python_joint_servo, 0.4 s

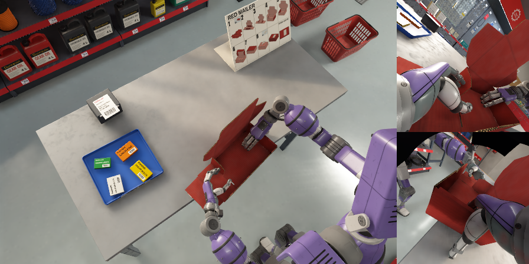R joints 63 21 -29 69 74 -93 -76, 515 -113 15, 0 4 -100, -15 99 4, 96, tips 15 -12 123, 21 104 125, 4 106 125, -12 107 122. L joints 13 13 9 101 88 -51 9, 460 132 47, 17 -97 -17, -98 -17 1, 51, tips 15 -14 124, 22 -80 125, 4 -81 125, -12 -81 122. Torso joints 480. Base. Camera 266 486 1235, 32 -29 -90, -58 -81 6
right.servo_j([1.101, 0.372, -0.513, 1.210, 1.290, -1.623, -1.329])
right.gripper.move(0.096)
right.move_thumb(0.015, -0.012, 0.123)
right.move_index(0.021, 0.104, 0.125)
right.move_middle(0.004, 0.106, 0.125)
right.move_ring(-0.012, 0.107, 0.122)
left.servo_j([0.219, 0.222, 0.161, 1.768, 1.537, -0.887, 0.160])
left.gripper.move(0.051)
left.move_thumb(0.015, -0.014, 0.124)
left.move_index(0.022, -0.080, 0.125)
left.move_middle(0.004, -0.081, 0.125)
left.move_ring(-0.012, -0.081, 0.122)
torso.move(0.480)
base.move(0.000, 0.000, 0.000)

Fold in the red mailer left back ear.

right.servo_j([1.104, 0.365, -0.535, 1.200, 1.260, -1.616, -1.317])
right.move_thumb(0.015, -0.013, 0.123)
right.move_index(0.021, 0.106, 0.125)
right.move_middle(0.001, 0.108, 0.126)
right.move_ring(-0.012, 0.106, 0.122)
left.servo_j([0.224, 0.210, 0.141, 1.776, 1.512, -0.873, 0.174])
left.move_index(0.021, -0.080, 0.125)
left.move_middle(0.004, -0.080, 0.125)
